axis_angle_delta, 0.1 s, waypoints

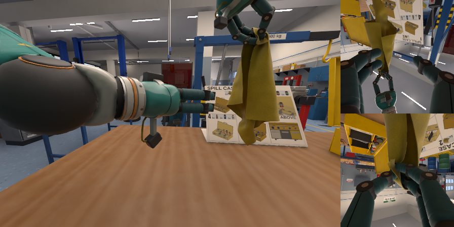R 607 -58 1241, 58 -61 -54, 69 72 -9, 0, tips 0 -5 145, 12 5 147, -12 4 148. L 468 85 1071, 90 -42 -7, 42 91 0, 55, tips 0 37 146, 12 -36 146, -12 -35 146. Base. Head 22 12. Camera 195 35 1095, 91 36 -21, 37 -93 0

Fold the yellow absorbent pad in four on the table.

right position: 0.0 0.0 0.0; thumb: 0.0 1.6 -0.8; index: 0.0 -1.3 -0.6; middle: 0.0 -1.6 -0.8
left gripper: 5.5; thumb: 0.0 0.0 0.0; index: 0.0 0.0 0.0; middle: 0.0 -0.1 0.0
base: 0.0 0.0 0.1
